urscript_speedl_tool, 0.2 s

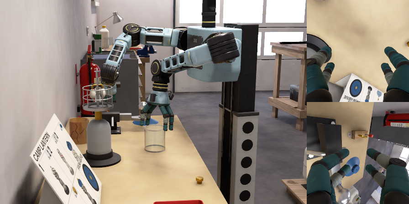R -220 437 2053, -8 69 72, -15 -72 68, 31, tips 19 -24 131, 19 24 131, -19 24 131, -19 -24 132. L 10 447 1583, -10 99 -13, 79 0 -61, 99, tips 19 58 131, 19 -57 131, -19 -57 132, -19 57 131. Base. Camera 614, 0 22 98, 100 0 0

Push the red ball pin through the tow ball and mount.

speedl(in_tool([0.009, 0.035, 0.050, -0.07, 0.03, 0.67]), a=5) # right
rq_move(183) # right
set_thumb([0.000, 0.000, 0.000]) # right
set_index([0.000, 0.000, 0.000]) # right
set_middle([0.000, 0.000, 0.000]) # right
set_ring([0.000, 0.000, 0.000]) # right
speedl(in_tool([0.001, -0.001, -0.001, 0.00, 0.00, 0.00]), a=5) # left
rq_move(30) # left
set_thumb([0.000, 0.000, 0.000]) # left
set_index([0.000, 0.000, 0.000]) # left
set_middle([0.000, 0.000, 0.000]) # left
set_ring([0.000, 0.000, 0.000]) # left
set_base([0.000, 0.000, 0.00])
